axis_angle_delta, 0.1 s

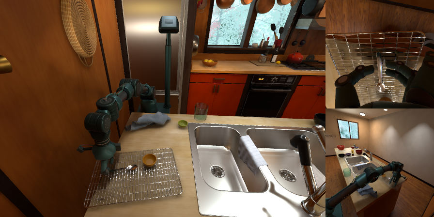R 793 -66 966, 6 -1 -100, -98 -20 -6, 25, tips 0 -22 128, 35 102 130, 12 21 130, -12 21 131, -35 102 129. Camera 1212 213 1552, -85 -5 -52, -7 100 0

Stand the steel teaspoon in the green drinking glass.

position: 0.0 0.0 -1.1; rotation: 0.09 0.76 0.64 0.5; gripper: 2.6; thumb: 0.0 -0.1 0.0; index: 0.0 0.1 -0.1; middle: 0.0 0.1 0.1; ring: 0.0 0.0 0.0; little: 0.0 0.0 0.0
